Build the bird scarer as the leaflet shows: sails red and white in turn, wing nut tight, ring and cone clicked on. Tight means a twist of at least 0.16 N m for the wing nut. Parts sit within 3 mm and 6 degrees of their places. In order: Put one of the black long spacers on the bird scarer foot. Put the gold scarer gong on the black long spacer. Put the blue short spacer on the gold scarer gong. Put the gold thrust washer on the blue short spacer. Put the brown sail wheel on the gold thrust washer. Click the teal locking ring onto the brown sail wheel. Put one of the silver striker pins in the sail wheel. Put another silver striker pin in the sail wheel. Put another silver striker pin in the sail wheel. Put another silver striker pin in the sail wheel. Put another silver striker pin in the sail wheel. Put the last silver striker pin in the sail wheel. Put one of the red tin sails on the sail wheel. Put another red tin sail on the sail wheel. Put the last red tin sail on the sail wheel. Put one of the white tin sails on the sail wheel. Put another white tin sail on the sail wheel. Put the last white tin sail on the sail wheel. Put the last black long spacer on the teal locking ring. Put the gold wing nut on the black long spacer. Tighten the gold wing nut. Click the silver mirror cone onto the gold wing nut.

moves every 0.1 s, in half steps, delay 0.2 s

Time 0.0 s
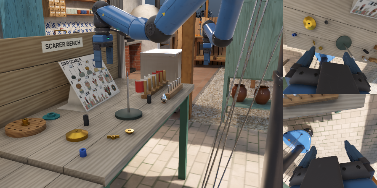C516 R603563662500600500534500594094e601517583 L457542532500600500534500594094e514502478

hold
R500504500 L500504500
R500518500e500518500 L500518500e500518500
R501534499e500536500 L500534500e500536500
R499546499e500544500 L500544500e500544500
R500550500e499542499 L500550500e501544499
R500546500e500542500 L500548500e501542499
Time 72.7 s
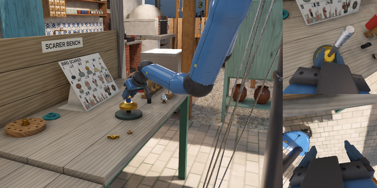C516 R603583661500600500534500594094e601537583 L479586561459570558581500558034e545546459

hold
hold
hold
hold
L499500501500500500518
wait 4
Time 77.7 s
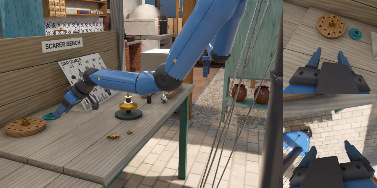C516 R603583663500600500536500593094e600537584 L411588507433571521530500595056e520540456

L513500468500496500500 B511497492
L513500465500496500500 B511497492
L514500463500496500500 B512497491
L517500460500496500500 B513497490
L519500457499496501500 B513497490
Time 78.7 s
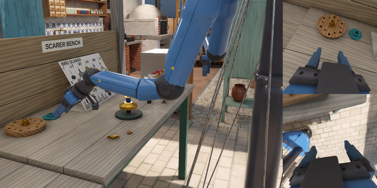C516 R605583671500600500542500591094e596537593 L411588507432571521529500596056e521548458

L521498449500494500500 B516496488
L522500450500494500500 B516496488
L522502450500494500500 B516496488
L521500450 B516496488
L522500451500496500500 B515496488
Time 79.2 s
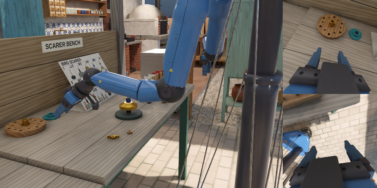C516 R607583676500600500547500588094e594537598 L410588507432571521529500596056e522550460

L520500452500494500500 B515496488
L520500452500494500500 B515496489
L520500455500496500500 B515496489
L518500456500496500500 B514497489
L517498458500496500500 B513497490
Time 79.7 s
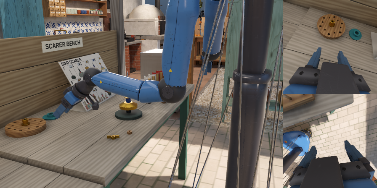C516 R609583680500600500551500586094e592537603 L411588507432571521530500596056e524552463

L517500460498496499500 B513497491
L517500463500496500500 B512497491
L514500466500496500500 B511497491
L515500469500496500500 B510497492
L513498470 B510498493
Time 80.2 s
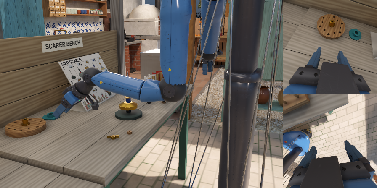C516 R610583684500600500554500584094e591537607 L410588507433571521530499596056e525552467

L512500472499498502500 B509498494
L508500477 B507498495
L508500481500498500500 B506499496
L507498486 B505499496
L504500486500498500500 B504499497
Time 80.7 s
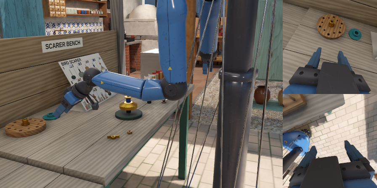C516 R611583686500600500556500583094e590537610 L410588507432570521530500595056e526551470

L504500491 B502499498
hold
hold
L501500498
hold
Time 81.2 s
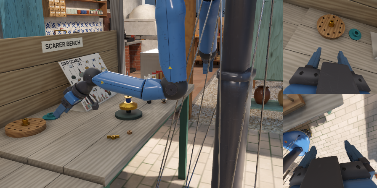C516 R612583687500600500556500583094e590537611 L410588507432570521530500596056e526551471

hold
hold
L491502503500500500494
L480504506
L466508509
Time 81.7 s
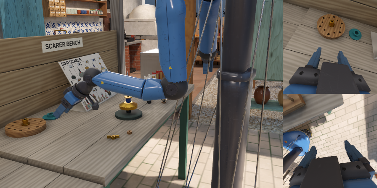C516 R612583687500600500556500583094e590537611 L410588507432571521530500596056e526551471

L454510513500500500504
L441510517
L433510519
L432512520
L433514523
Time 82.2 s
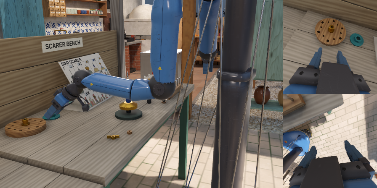C516 R612583687500600500556500583094e590537611 L396591511432570521530500596050e512551475

L433514523
L434512521
L444510516
L457508511
L472506506
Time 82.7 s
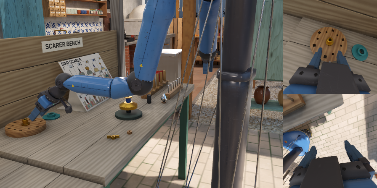C516 R612583687500600500556500583094e590537611 L377595517432570521530500596050e493548481

L482502502
L490502501
L496502500
hold
hold
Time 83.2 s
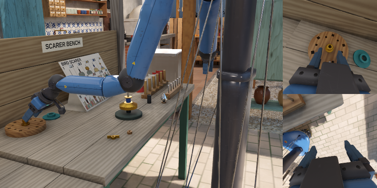C516 R612583687500600500556500583094e590537611 L372596517432571521530500596050e488547482

L497500501
L494502501
L489504502
L486506503
L485508505
L484512506
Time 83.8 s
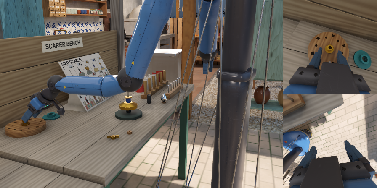C516 R612583687500600500556500583094e590537611 L370597518432570521530500596050e486546483

L481508507
L482506505
L486508503
L489506502
L494504501
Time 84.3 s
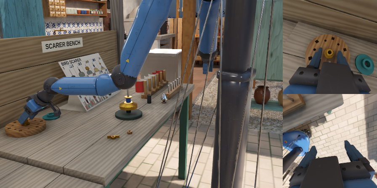C516 R612583687500600500556500583094e590537611 L365600519432570521530500596050e480543485

L497502501
L499502502
L497500501
hold
L500500500
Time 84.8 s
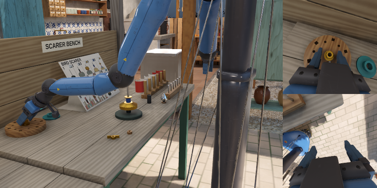C516 R612583687500600500556500583094e590537611 L364601520432570521530500596050e479543485

L502500501501500498460
hold
hold
hold
hold
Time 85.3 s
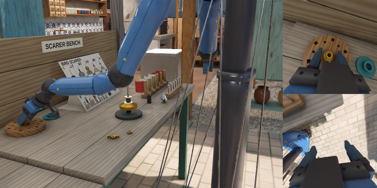C516 R612583687500600500556500583094e590537611 L364601520433571521530499596043e478543485

L500500500
hold
hold
R500496500 L500496500
R500484500e500484500 L500484500e500484500
R500466500e500466500 L500464500e500466500
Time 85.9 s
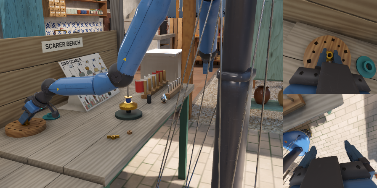C516 R612583687500600500556500583094e590537611 L364601520433571521530499596023e479543485

R503454499e500458500 L498448499499500502500e500458500
R503448499e502458501 L501440498e503460499
R503452499e500458500 L503446499e503462499
R500460500e500460500 L502456501e503460499
R500462500e500460500 L500460500e500460500
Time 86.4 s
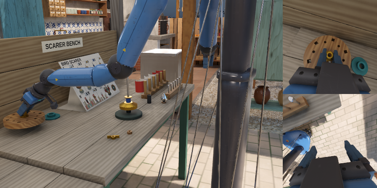C516 R612570687500600500556500583094e590526611 L364589520433571521530500596023e479532485

R500464500e500460500 L500460500e500460500
R501474498e499462497 L501472498e497460501
L503486499
hold
hold
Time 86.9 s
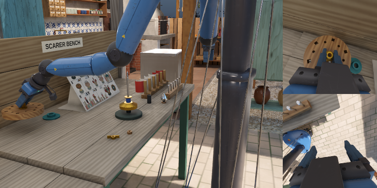C516 R612563687500600500556500583094e590517611 L364581520433571521530500596023e478522485

hold
L500496500
L503494499
L512488500502502501500
L522482502502504501500
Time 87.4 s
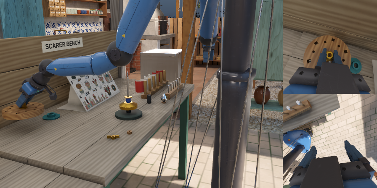C516 R612563687500600500556500583094e590517611 L364581520433571521530500596023e479523485

L531474503500506500500
L542466506500510500500
L553458506499512502500
L562452504499512502500
L563448505502512501500
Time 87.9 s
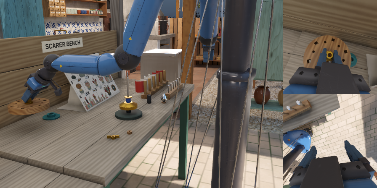C516 R612563687500600500556500583094e590517611 L374574521435571526537500593023e489527482

L562448507502514501500
L563452510500514500500
L563454510500514500500
L561452509502514501500
L562452507502512501500
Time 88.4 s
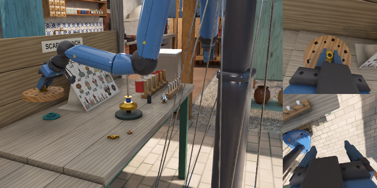C516 R612563687500600500556500583094e590517611 L391561523438571534548500588023e503531478

L563452510500512500500
L562452511500514500500
L561454513500514500500
L562456514500514500500
L566458516502516501500
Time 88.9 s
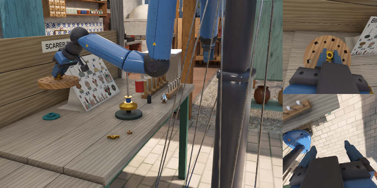C516 R612563687500600500556500583094e590517611 L408548526443571541558500581023e513532475

L569460519502516501500
L571464520500514500500
L573468523500514500500
L574476526500514500500
L575484532500514500500
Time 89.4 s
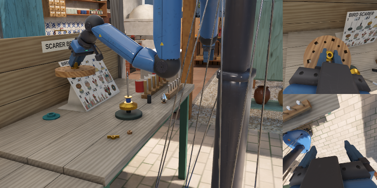C516 R612563687500600500556500583094e590517611 L427538532449571549569500572023e521532471

L573492535502514501500
L571496534502514501500
L570496536500516500500
L569496540501514498500
L568500539500514500500
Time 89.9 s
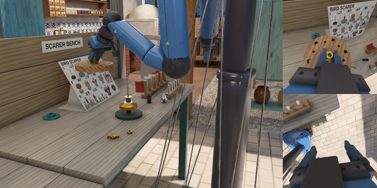C516 R612563687500600500556500583094e590517611 L447536542456571555578500562023e528530464

L566504538500514500500
L566502538503514499500
L568498539503514499500
L570496538500516500500
L567498536500514500500
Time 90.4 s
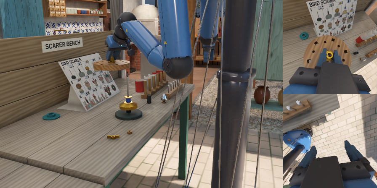C516 R612563687500600500556500583094e590517611 L465536553463570561585500552023e527530458

L553510529500510500500
L539520521
R500498500 L522518510
L511510505
L505506503
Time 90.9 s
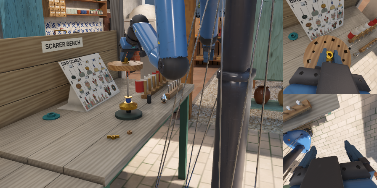C516 R612563687500600500556500583094e590517611 L478540561468571563589500546023e523529455

hold
L502498501
hold
hold
hold
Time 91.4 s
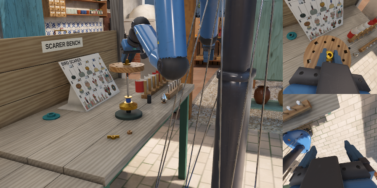C516 R612563687500600500556500583094e590517611 L479541561468571563589500546023e523529455

L501498498
L502500497501500498500
L502502497
L501504498
L500508500
L500510500
L501508498
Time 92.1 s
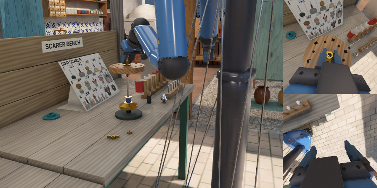C516 R612563687500600500556500583094e590517611 L479543561468571563589499545023e524529454

L501508498
L501508498
L501510498
L503510499
L503508499
